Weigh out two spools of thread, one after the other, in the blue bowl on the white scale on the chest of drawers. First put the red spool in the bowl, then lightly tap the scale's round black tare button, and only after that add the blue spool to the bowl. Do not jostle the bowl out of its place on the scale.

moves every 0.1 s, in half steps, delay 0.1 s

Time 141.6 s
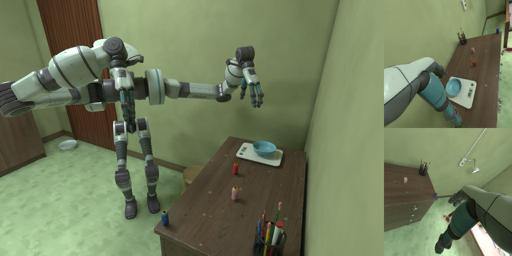C524 R434569453500600500528500404119t521486652i530630654m506630655e322555452 L574580519500600500472500596119t521514652i530370654m506370654e557599629

hold
L498500498t500497501i500503501m500504500
L497500494t500493501i500507501m500507500
L494502485t500490501i500510501m500510500
L489504474t500490500i500510500m500510500
L485506464t500490500i500509500m500510500
L480506453t500490500i500509500m500511500
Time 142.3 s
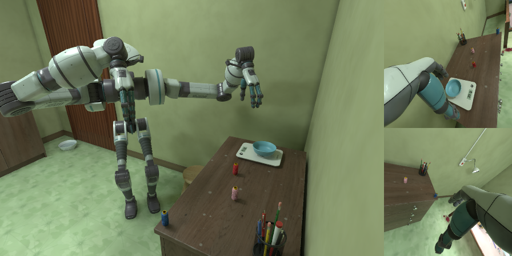C524 R434569453500600500528500404119t521486652i530630654m506630655e322555452 L572581514500600500472500596095t522500653i530385655m506384654e557595629

L476508442t500490500i500510500m500511500
L471510431t500489500i500510500m500511500
L468514423t500497500i500500499m500501500
L465518414t500488500i500506500m500503500
L464522410t500499500i500502500m500503500
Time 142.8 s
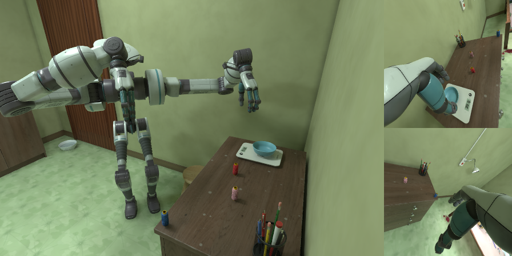C524 R434569453500600500528500404119t521486652i530630654m506630655e322555452 L565583499500600501472499596073t522488653i530394654m506395654e560578625

L462524408i500501500m500501500
L462530408t500491499i500507499m500504499
L462536410t500499500i500502500m500502500
L462544410t500494500i500504500m500504500e496428443
L464548412t500505500i500498500m500500501
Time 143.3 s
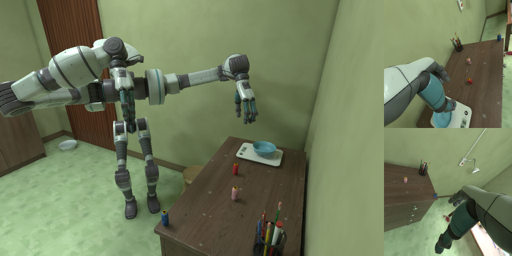C524 R434569453500600500528500404119t521486652i530630654m506630655e322555452 L556591477500600501472499596060t522481653i530401654m506400654e559553612

L467556419m500499500
L470560425i500498500
L474564438
L479562447
L485558462
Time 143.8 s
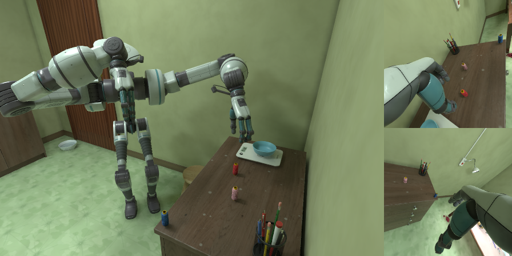C524 R434569453500600500528500404119t521486652i530630654m506630655e322555452 L548605458500600501472499596065t521485653i530399654m506399654e557542595

L490554472
L492550485
L491544493
L492534497
L496522497
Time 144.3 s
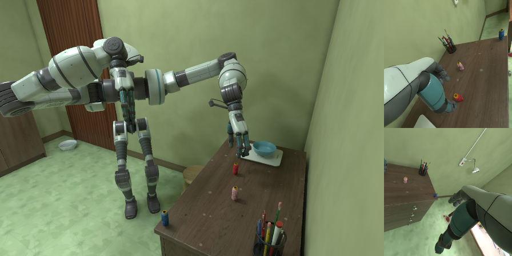C524 R434569453500600500528500404119t521486652i530630654m506630655e322555452 L546618453500600500472500596065t521485653i530399654m506399654e557542590

L500512500
hold
hold
L500500500
L502506500
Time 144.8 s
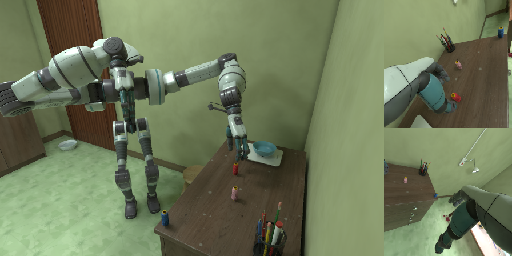C524 R434569453500600500528500404119t521486652i530630654m506630655e322555452 L545620453500600500472500596065t521485653i530399654m506399654e557543590

L504514501
L506526499
L506536499
L505548497
L502554498
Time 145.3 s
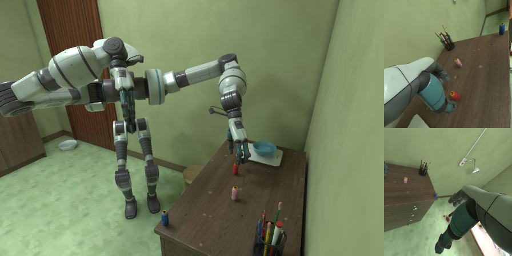C524 R434569453500600500528500404119t521486652i530630654m506630655e322555452 L547627452500600500472500596065t521485653i530399654m506399654e557544588

L503552496
L503544496
L500532498
L498522500
L498512502
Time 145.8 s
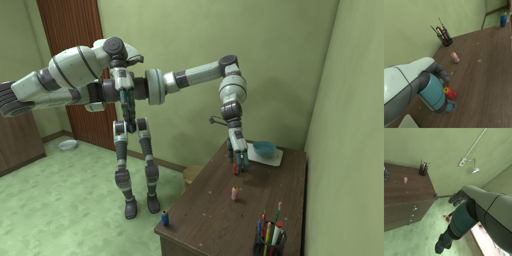C524 R434569453500600500528500404119t521486652i530630654m506630655e322555452 L547637452500600500472500596065t521485653i530399654m506399654e557546585

hold
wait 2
Lt500496500i500504500m500503500
Lt500494500i500505500m500505500
Li500505500m500505500
Lt500496500i500505500m500505500
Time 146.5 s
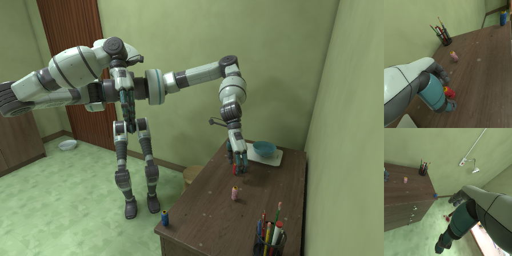C524 R434569453500600500528500404119t521486652i530630654m506630655e322555452 L547638452500600500472500596057t522481653i530403654m506403654e557547585

Lt500497500i500505500m500505500
Lt500497500i500505500m500505500
Lt500497500i500505500m500505500
Lt500496500i500504500m500505500
Lt500496500i500504500m500505500
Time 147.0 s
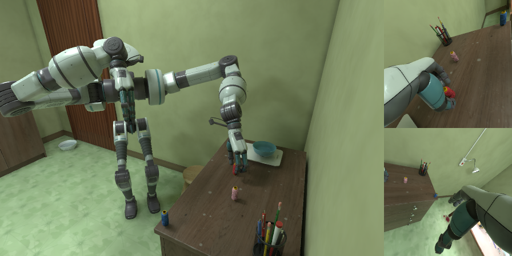C524 R434569453500600500528500404119t521486652i530630654m506630655e322555452 L547638452500600500472500596043t522475653i530412654m506412654e557547585

Lt500496500i500504500m500505500
Lt500496500i500504500m500505500
Lt500496500i500504500m500505500
Lt499496500i500504500m500505500
Lt499496500i500504500m500505500
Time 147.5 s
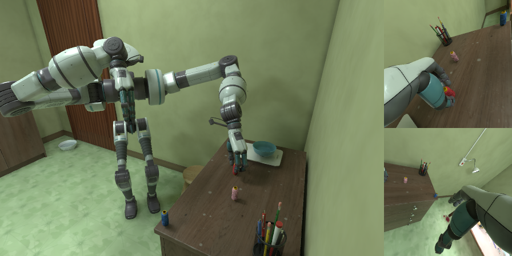C524 R434569453500600500528500404119t521486652i530630654m506630655e322555452 L547638452500600500472500596031t522470653i530418654m506419654e557547585

Lt500496500i500505500m500505500
Lt500495500i500505500m500505500
Lt500495500i500505500m500505500
Lt500495500i500505500m500505500
Lt500501500i500505500m499500500
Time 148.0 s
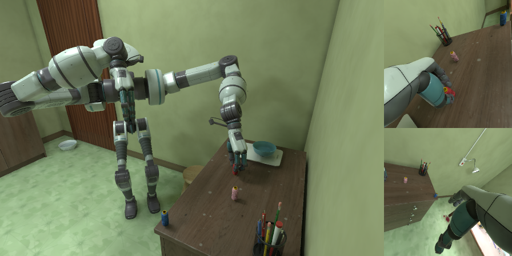C524 R434569453500600500528500404119t521486652i530630654m506630655e322555452 L547638452500600500472500596018t522464653i529425655m506426655e557547585

Lt500501500i500503500m500499500
Lt500495499i500501499m500502499
Lt501491498i500501499m500503499
Lt501494498i500500499
Lt500495499i500502499
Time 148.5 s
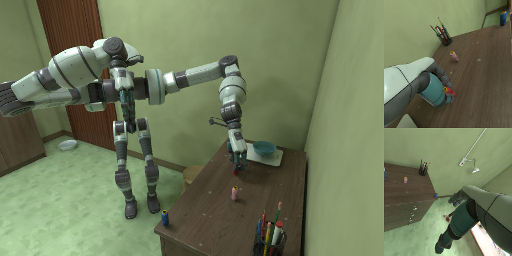C524 R434569453500600500528500404119t521486652i530630654m506630655e322555452 L547638452500600500472500596015t522462653i530426655m505427655e557547585

Li500504499
hold
Lt500495499
hold
hold
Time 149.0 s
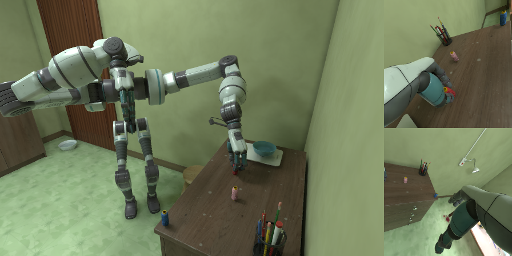C524 R434569453500600500528500404119t521486652i530630654m506630655e322555452 L547638452500600500472500596015t521463653i530427654m505427655e557547585

L500496500
L500492500
L500486500
L500478502
L503468505e502502514
L507460507
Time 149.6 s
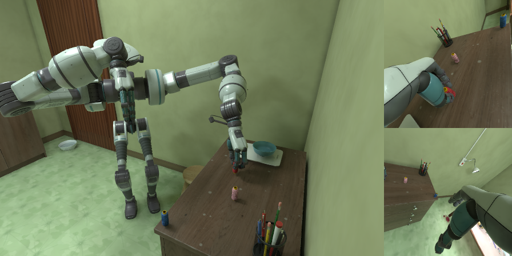C524 R434569453500600500528500404119t521486652i530630654m506630655e322555452 L547632452500600500472500596015t521463653i530427654m505427655e558546587

L511456508
L515450508
L520446515
L529444522
L536448531
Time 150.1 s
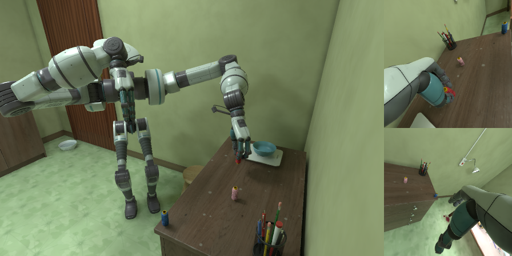C524 R434569453500600500528500404119t521486652i530630654m506630655e322555452 L551621455500600500472500596015t521463653i530427654m505427655e558546594

L543452538
L551458543
L554462546t501494499m501503499
L560470547t501493499
L562478549i500504499
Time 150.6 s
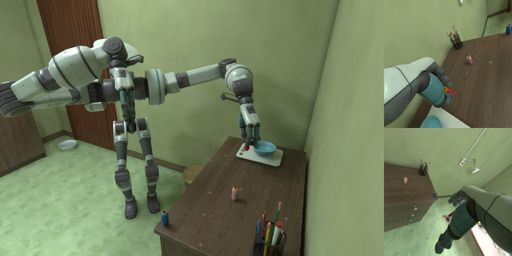C524 R434569453500600500528500404119t521486652i530630654m506630655e322555452 L564610466500600499472501596015t522462653i530427654m506427655e560553606

L565488553
L567492556
L565500553
L560506551
L556518548
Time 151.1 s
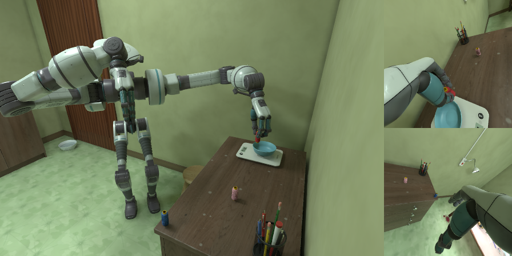C524 R434569453500600500528500404119t521486652i530630654m506630655e322555452 L581609481500600499472500596014t522462653i530427655m506427655e560567618

L554524546
L549532543
L541534536t500495499i500503499
L533538527
L526540520
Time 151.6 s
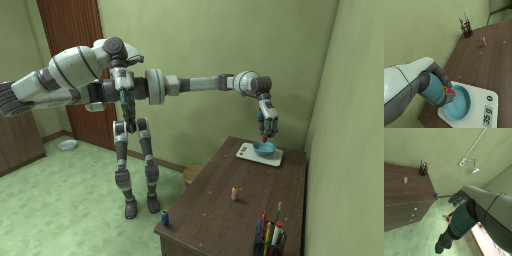C524 R434569453500600500528500404119t521486652i530630654m506630655e322555452 L592617489500600500472500596015t522462654i530427654m506427655e560580624

L518542513
L513542508
L508536503
L502528500
L500518500
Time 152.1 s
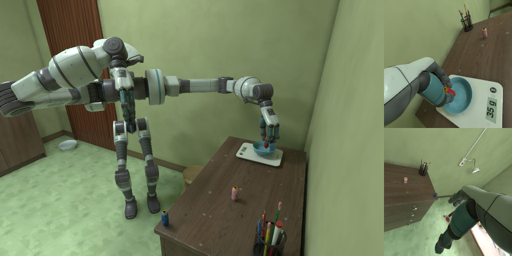C524 R434569453500600500528500404119t521486652i530630654m506630655e322555452 L595626491500600500472500596015t522462654i530427654m506427655e559584626

L498512502
hold
hold
L500500500
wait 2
L500504500
L502506500
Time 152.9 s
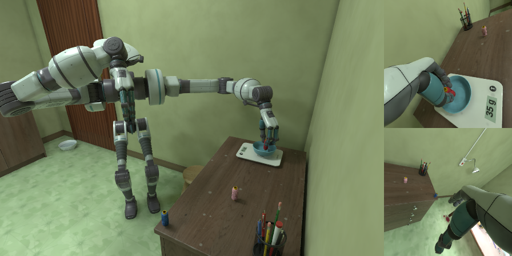C524 R434569453500600500528500404119t521486652i530630654m506630655e322555452 L595628491500600500472500596015t522462654i530427654m506427655e559585626

L502510502t501495498
L503512505
L503516505
L504514503
L502512500
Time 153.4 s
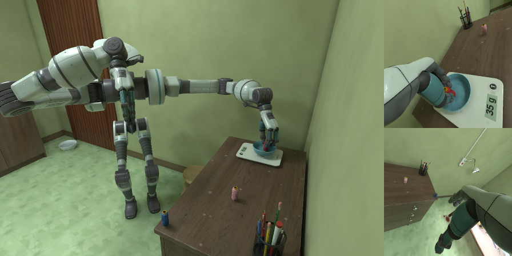C524 R434569453500600500528500404119t521486652i530630654m506630655e322555452 L595631492500600500472500596015t522462653i530427654m506428655e559586627

L502508500
hold
hold
Lt501493499
hold
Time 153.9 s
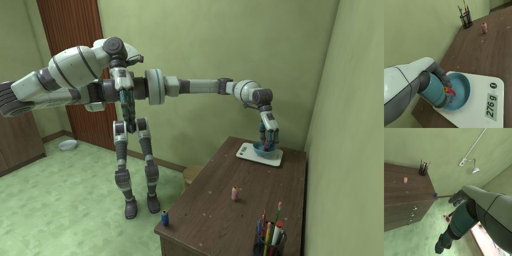C524 R434569453500600500528500404119t521486652i530630654m506630655e322555452 L595632492500600500472500596014t522462653i530427654m506428654e559586627

Li499504499
Lt501496499i500502499m500501499
Lt500501500i501500500m500501500
L502502500i500499500m500499500
Lt500501500
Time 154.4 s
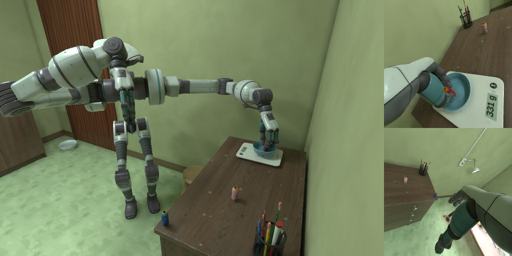C524 R434569453500600500528500404119t521486652i530630654m506630655e322555452 L596632492500600500472500596016t522464653i531427654m506427655e559586627

Lt500501500i500499500m500498500
Lt500501500i500498500
Lt500505500i500494500m500494500
Lt500508500i500489500m500489500
Lt500509500i500488500m500488500
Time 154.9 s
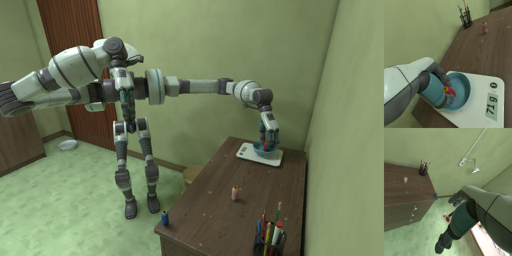C524 R434569453500600500528500404119t521486652i530630654m506630655e322555452 L596632492500600500472500596028t522469653i530420654m506420654e559586627

Lt499505500
hold
Lt500499500
hold
L500498500t500499500
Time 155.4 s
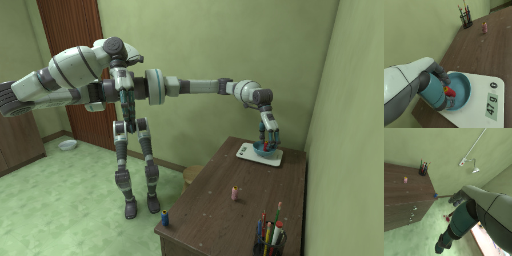C524 R434569453500600500528500404119t521486652i530630654m506630655e322555452 L596632492500600500472500596040t521473653i530412654m506412655e559586627

hold
hold
hold
L500494500
L500488500
L500478500
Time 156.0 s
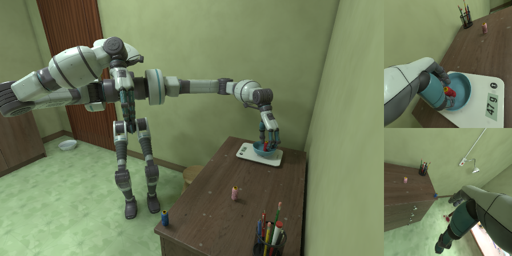C524 R434569453500600500528500404119t521486652i530630654m506630655e322555452 L596630492500600500472500596040t521473653i530412654m506412655e559586626

L498470500
L494460501
L488454500
L480450497
L472448496
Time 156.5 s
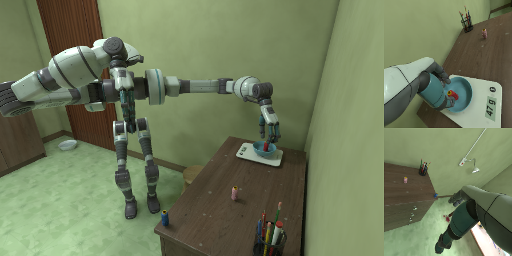C524 R434569453500600500528500404119t521486652i530630654m506630655e322555452 L593621492500600500472500596040t521473653i530412654m506412655e559585626

L458450494
L446456495
L432474495
L426492494
L426516494
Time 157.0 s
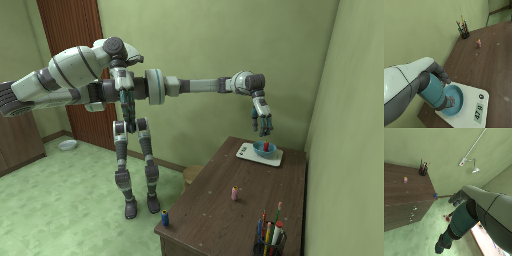C524 R434569453500600500528500404119t521486652i530630654m506630655e322555452 L579612491500600500471500596040t521473653i530412654m506412655e559585626

L432532497e497514506
L443548500e496516514
L457554502e494522511
L473558502e495526507
L484550500e497518510
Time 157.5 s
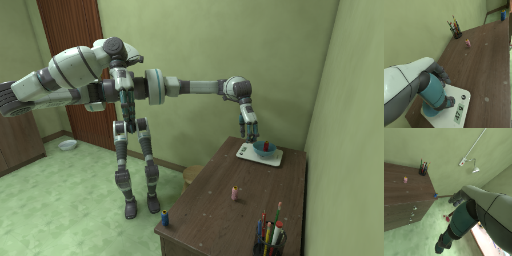C524 R434568453500600500528500404119t521486652i530630654m506630655e322554452 L567623491501600500471500596040t521473653i530412654m506412655e558590628

L488546502e497514508
L492534501
L496516497
L498516502
L500508500
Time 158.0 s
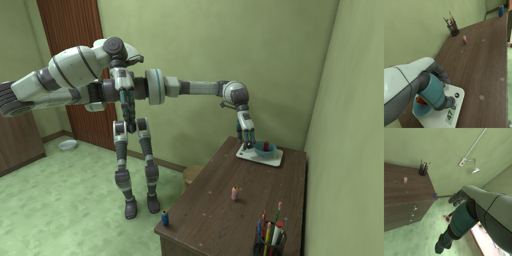C524 R434569453500600500528500404119t521486652i530630654m506630655e322555452 L565631491500600500472500596040t521473653i530412654m506412655e558592630

hold
hold
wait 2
Lt519493501i500486501m500494502
Lt550468491i502457496m499471504
Lt562444472i505434482m499431494
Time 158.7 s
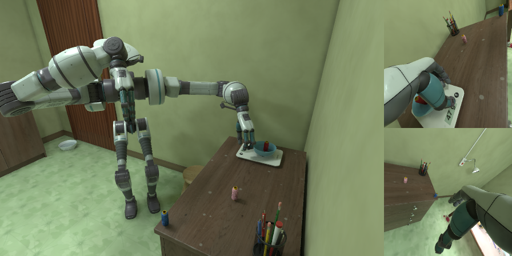C524 R434569453500600500528500404119t521486652i530630654m506630655e322555452 L565631491500600500472500596044t534469654i530402655m506407656e558592630

Lt542428452i506434468m500415474
Lt500429446i504463477m501437469
Lt489457465i502485487
Lt487481486i501493492m501495495
Lt494499501i497507507m500510509
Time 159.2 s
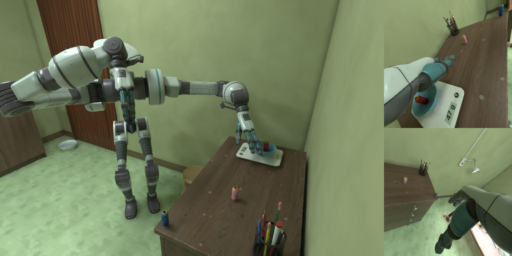C524 R434569453500600500528500404119t521486652i530630654m506630655e322555452 L565631491500600500472500596035t580376593i536329626m506314629e558592630

Lt495515512i489544529m499556526
Lt487533516i488586534m500609505
Lt474547510i494592518m502610456
Lt461553495i500566500m503565444
Lt472537493i502531495
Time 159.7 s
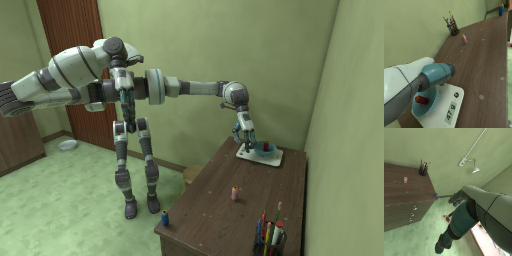C524 R434569453500600500528500404119t521486652i530630654m506630655e322555452 L565631491500600500472500596000t548424607i525429657m508443608e558592630

Lt482520495m501503490
Lt492504497i501506498m500501493
L498502500t498502498i500504499m500500494
L497508504t498501498
L497514506t498501498i500502499
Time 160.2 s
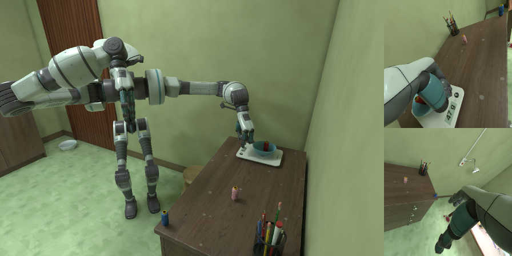C524 R434569453500600500528500404119t521486652i530630654m506630655e322555452 L564631491500600500472500596000t532445601i526439654m508446593e557592630

L497520508i500502499
L495522507t499500500i500501500
L495524507t499500500i500501500
L497524506i500501500
L499520504
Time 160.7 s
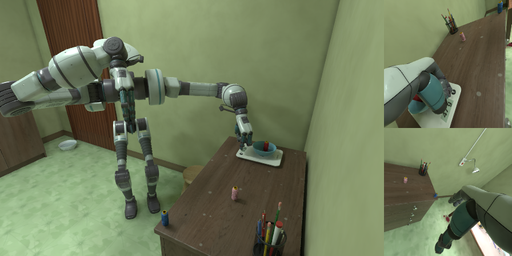C524 R434569453500600500528500404119t521486652i530630654m506630655e322555452 L564637493500600500472500596000t530445600i526440654m508446593e556596632

L500518502i500501500
L498514500
L500512498
L502510498
L502510500
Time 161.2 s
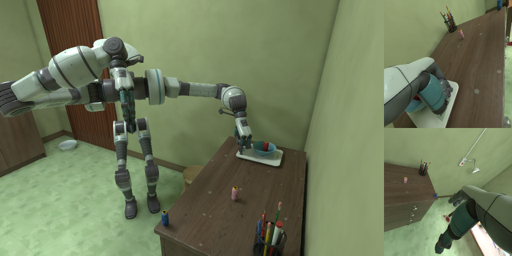C524 R434569453500600500528500404119t521486652i530630654m506630655e322555452 L564640493500600500472500596000t530446600i526440654m508446593e556597632

hold
hold
hold
L500500500i500499500
L500494500i500499500
L500486500
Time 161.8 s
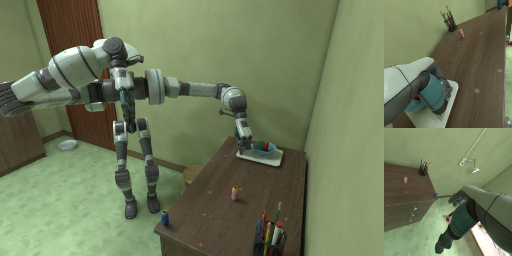C524 R434569453500600500528500404119t521486652i530630654m506630655e322555452 L564641493500600500472500596000t530446600i526441653m508446593e556597632

L500474498
L500466498
L502466500
L502472500
L502484500
